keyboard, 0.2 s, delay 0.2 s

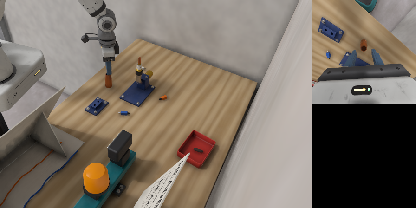R -144 748 964, 0 100 0, -20 0 98, 46. Base. Camera 852, 6 70 71, 100 -8 0

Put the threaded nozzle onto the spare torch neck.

> f26
